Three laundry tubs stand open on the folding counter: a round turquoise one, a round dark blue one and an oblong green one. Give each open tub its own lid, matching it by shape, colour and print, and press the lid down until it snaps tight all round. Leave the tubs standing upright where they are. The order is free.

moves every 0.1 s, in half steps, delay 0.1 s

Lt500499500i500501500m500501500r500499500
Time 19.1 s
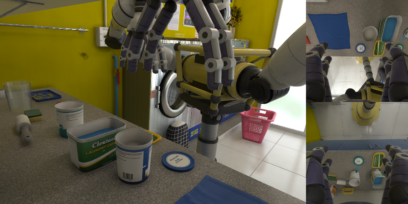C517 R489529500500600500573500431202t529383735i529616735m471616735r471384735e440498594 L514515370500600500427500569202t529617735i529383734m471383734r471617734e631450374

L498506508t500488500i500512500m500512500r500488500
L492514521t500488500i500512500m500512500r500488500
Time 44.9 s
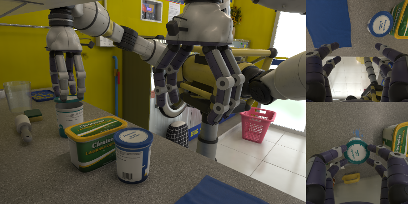C517 R421552441505600493557492418072t530453734i529550734m471550734r471449735e462499551 L528538376500600500428500569130t530578735i529423735m471422735r471577735e638485349

R501520498
R501512498
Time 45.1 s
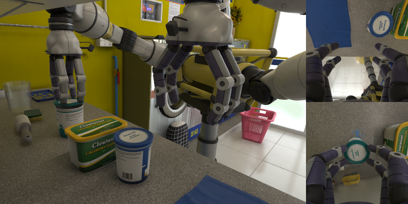C517 R421554440505600493557492418072t530453734i529550734m471550734r471449735e461501551 L528538376500600500428500569130t530578735i529423735m471422735r471577735e639485349

R501508498
R501504498
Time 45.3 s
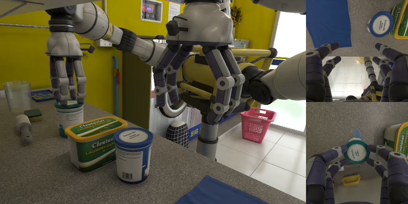C517 R421555440505600493557492418072t530453734i529550734m471550734r471449735e460502552 L528538376500600500428500569130t530578735i529423735m471422735r471577735e639485349

R504504498502498501500
R505504496505500503500
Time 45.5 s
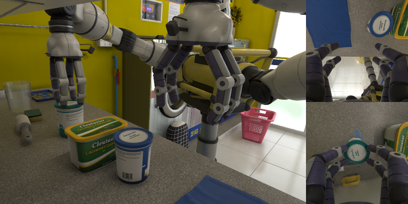C517 R421556440505600493557492418072t530453734i529550734m471550734r471449735e460502552 L528538376500600500428500569130t530578735i529423735m471422735r471577735e639485349

R505506496507500504500
R503512495508500507500
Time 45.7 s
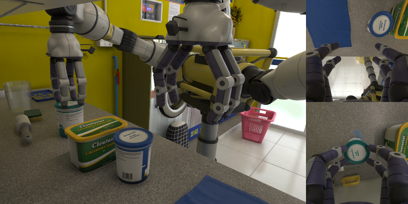C517 R422556440504600495557494418072t530453734i529550734m471550734r471449735e461502550 L528538376500600500428500569130t530578735i529423735m471422735r471577735e638484349

R502516497508500507500
R501518498507500504500
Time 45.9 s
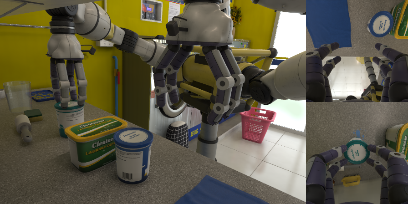C517 R422557440501600498558497418072t530453734i529550734m471550734r471449735e463502548 L528538376500600500428500569130t530578735i529423735m471422735r471577735e638484349

R498522499
R498524499
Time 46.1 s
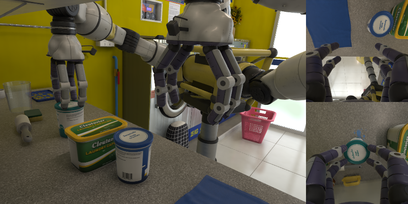C517 R422557439500600500558500418072t530453734i529550734m471550734r471449735e465502546 L528538376500600500428500569130t530578735i529423735m471422735r471577735e638484349

R500526500
hold
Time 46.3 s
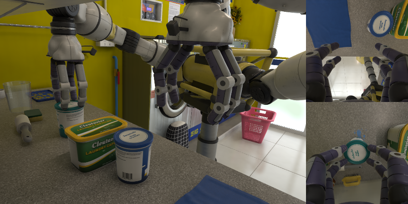C517 R422557440500600500558500418072t530453734i529551734m471550734r471449734e465502545 L528538376500600500428500569130t530578735i529423735m471422735r471577735e639484349

hold
R498526499
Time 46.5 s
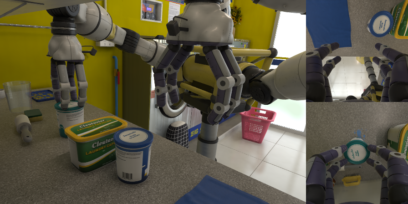C517 R422557440500600500558500418072t530453734i529551734m471550734r471449734e465502546 L528538376500600500428500569130t530578735i529423735m471422735r471577735e638484349

hold
R498524499
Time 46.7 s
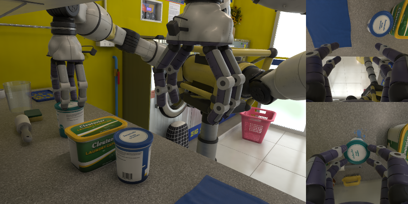C517 R422557440500600500558500418072t530453734i529551734m471550734r471449734e465502546 L528538376500600500428500569130t530578735i529423735m471422735r471577735e638485349

R500514500t500501500i500494499m500494499r500507499
R499502502t500494500i500502500m500502500r500499500
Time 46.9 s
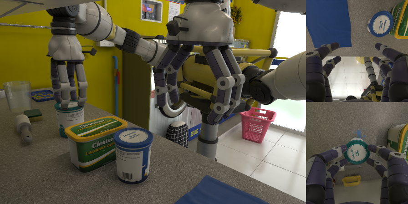C517 R422557440500600500558500418072t530453734i529551734m471550734r471449734e465502546 L528538376500600500428500569130t530578735i529423735m471422735r471577735e639485349

R499496502t500489500i500507500m500507500r500493500
R499488502t500488500i500508500m500509500r500492500
